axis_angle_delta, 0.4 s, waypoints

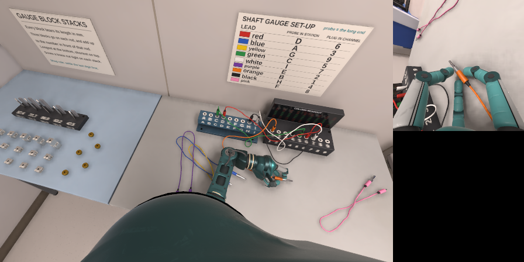R 297 -403 881, -30 -71 -64, 25 58 -77, 23, tips 0 -20 153, 17 10 153, -18 10 153. Base. Camera 99 -12 1620, 55 -11 -83, -20 -98 0

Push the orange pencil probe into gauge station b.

position: 0.0 0.0 -0.4; rotation: 0.97 0.24 -0.02 0.3; gripper: 0.0; thumb: 0.0 1.7 -0.7; index: -2.0 -1.2 -1.0; middle: 2.0 -1.2 -1.0
base: 0.0 0.0 0.0
